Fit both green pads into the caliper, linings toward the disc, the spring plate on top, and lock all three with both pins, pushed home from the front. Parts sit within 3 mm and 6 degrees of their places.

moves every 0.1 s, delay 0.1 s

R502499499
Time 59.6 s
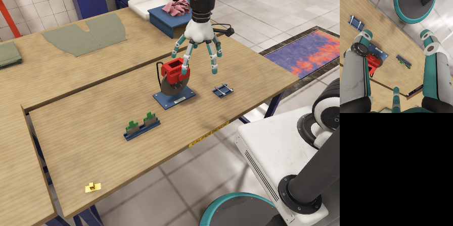C548 R525622428500600500405500469158t500410647i585472647m553573647r447573647l415472647e590516363

Ri502499499l498499499
Ri510497495l490497495
Ri519494489l481494489
Ri518494489l482494489
Ri516495489l484495489
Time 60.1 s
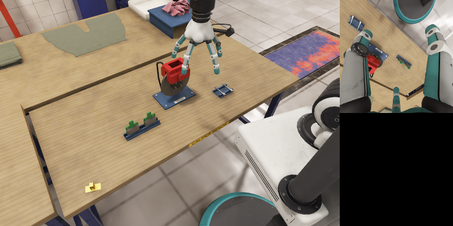C548 R525622428500600500405500469158t500410647i598468640m553573647r447573647l402468640e590516363

Ri511496491l489496491
Ri507498494l493498494
hold
hold
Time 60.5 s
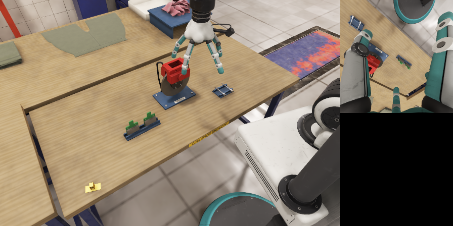C548 R525622428500600500405500469158t500410647i612464630m553573647r447573647l388464630e590516363

R498502500500503500500t500504500m498497500r502497500
R493506501500507500500t500507500m496494500r504494500
R488510502500511500500t500510500m494492500r506492500
R484513503500514500500t500510500m494492500r506492500
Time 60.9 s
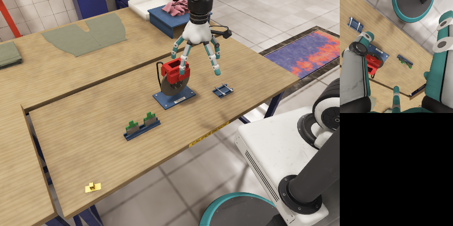C548 R522624428500600500403500475152t500416647i612464629m550568647r450568647l388464629e588517364

R483516503500516501500t500508500m494492500r506492500
R483516503501517501500t500506500m494492500r506492500
R483515502500517500500t500505500m494491500r506491500
R482515502500516500500t500506500m494491500r506491500
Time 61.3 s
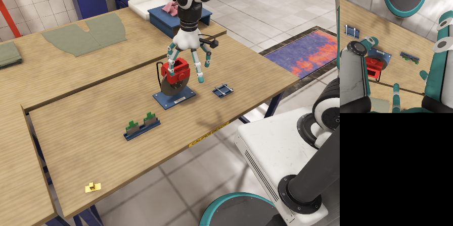C548 R515631430500600500400500499128t500426647i612464629m542558647r458558647l388464629e582520369

R482516502500516501500t500507500m494491500r506491500
R483516502501517501500t500508500m493491500r507491500
R483516502500517500500t500508500m493491500r507491500
R482515502500516500500t500508500m493491500r507491500
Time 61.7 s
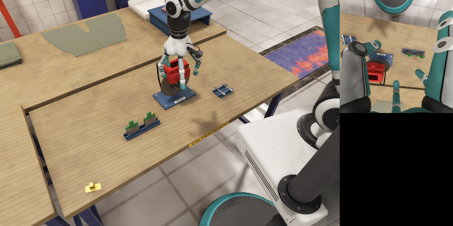C548 R506638431500600500403500524104t500435647i612464629m534547647r466547647l388464629e574524373

R482515503500516501500t500508500m493491500r507491500
R483515503501517501500t500508500m493491500r507491500
R486513502501514501500t500508500m493491500r507491500
R490509501500510501500t500509500m493490500r507490500
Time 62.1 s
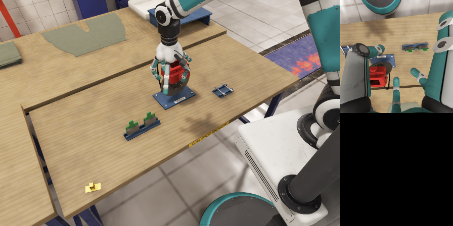C548 R498645433500600500412500547079t500446647i612464629m526536647r474536647l388464629e567529378

R495504500500505500500t500510500m493490500r507490500
R499501500500502500500t500511499m496495499r504495499
Rt500511499m496495499r504495499
Rt500511500
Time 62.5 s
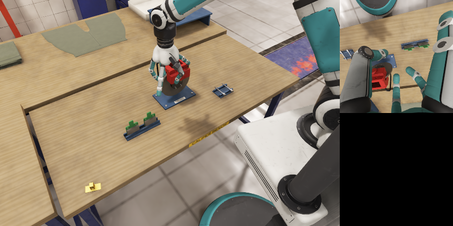C548 R496647433500600500415500553055t500458647i612464629m519526647r481526647l388464629e564531379

Rt500511500
Rt500503499i499500501m498497499r502497499l501500501
R502498499t500509495i496501504m493491496r507491496l504501504
R503498499t500502500i501500500m500500501r500500501l499500500
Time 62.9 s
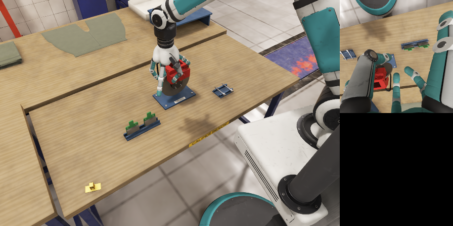C548 R496647433500600500415500553042t500469646i612464630m516523646r484523646l388464630e564531379

R503498499t500505499i499500501m499498499r501498499l501500501
Rt500511496i498501502m495493496r505493496l502501502
Rt500498502i501499498m502503501r498503501l499499498
Rt500495503
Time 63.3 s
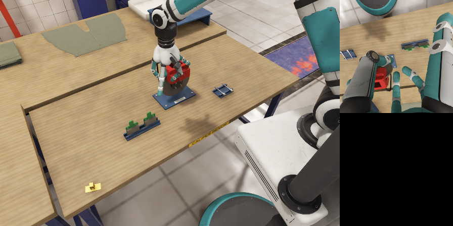C548 R496647433500600500415500553026t500479642i610464632m512517643r488517643l390464632e565531379

R499500499500501500500t500494503i503499497m503504503r497504503l497499497
R492505499500504500500m501501501r499501501
R485512499500508500500t500506498i502500498m497495498r503495498l498500498
R478520500500511500500t500501500i503499497m500499500r500499500l497499497
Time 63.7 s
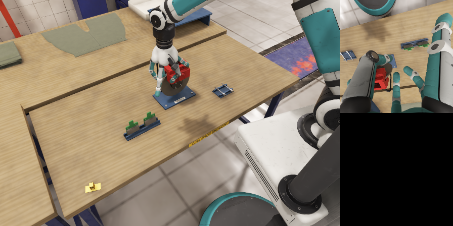C548 R494649433500600500417501556038t500472646i610464632m516522646r484522646l390464632e563532379

R473525500501513501500t500501500m499499500r501499500l497499497
R474529500501513501500t500508497i501500499m495494497r505494497l499500499
R477531500500513501500t500499501i503499497m500501501r500501501l497499497
R480533500500511500500t500502499m499498499r501498499l497499497
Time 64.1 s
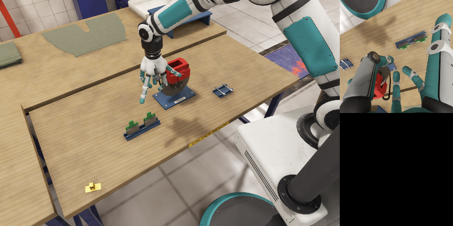C548 R483660433500600500429500570026t500479644i609465633m512517644r488517644l391465633e554541383

R484534501500510500500t500496502m503504502r497504502l497499498
R488535501500508501500
R491536501501507501500i504499496l497499497
R493537501501506501500l497499497
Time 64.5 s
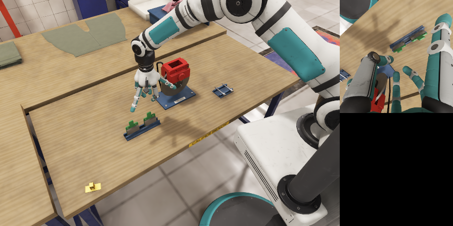C548 R476676434501600499440501580034t500475646i609464632m515520646r485520646l390464632e545552387

R495536501500504501500
R498527501500503501500
R500517500
R501507499
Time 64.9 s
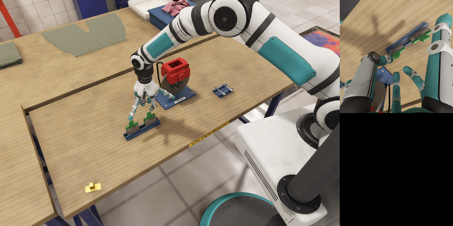C548 R473690434500600500445500583035t500475646i610465632m515521646r485521646l387463629e540563390

R501502499
hold
hold
R501503500
R501507500
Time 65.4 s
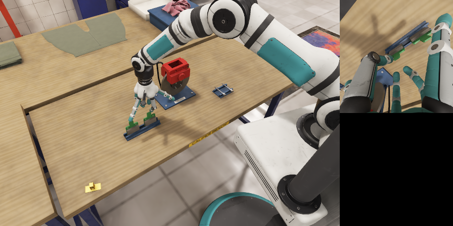C548 R473691434500600500444500583035t500475646i610465632m515521646r485521646l387463629e540564390

R501511500
R501513499
R501516499
R500515499
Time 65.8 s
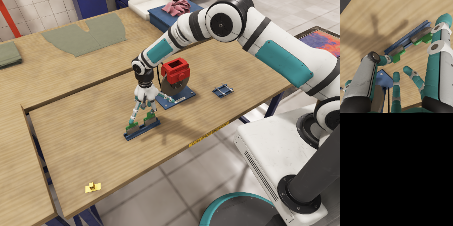C548 R473696435500600500444500583035t500475646i610465632m515521646r485521646l387463629e538567391

R500511500
R501507499
R501503500
hold
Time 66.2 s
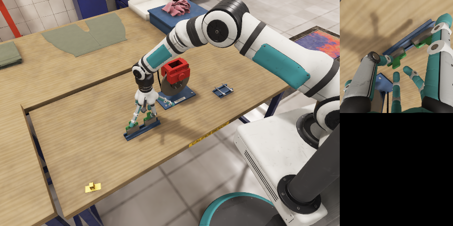C548 R473701435500600500444500583035t500475646i610465632m515521646r485521646l387463629e537571392

hold
R502499499
Rt500501500i503499497m499499500r501499500
Rt500504500m497496500r503496500
hold
Rt500504500m497496500r503496500
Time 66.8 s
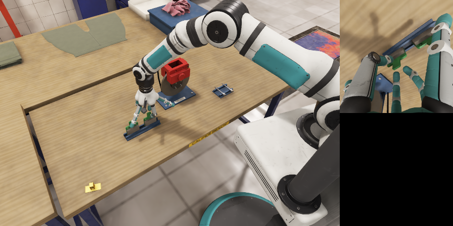C548 R473702435500600500444500583032t500476646i610465632m514520646r486520646l387463629e537571392

Rt500504500m497496500r503496500
Rt500504500m497496500r503496500
Rt500504500m497496500r503496500
Rt500504501m497496500r503496500
